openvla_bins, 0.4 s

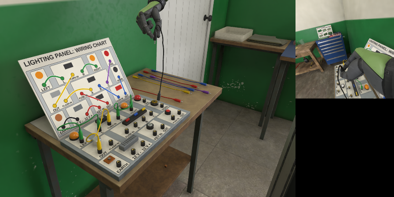R 24 -224 800, 30 93 -22, -90 20 -40, 0, tips 15 37 124, 16 59 126, 7 45 63, -10 44 55. Camera 1332, 1 -88 -47

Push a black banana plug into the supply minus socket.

128 128 128 128 128 128 0 128 128 128 128 128 128 128 128 128 128 128 128
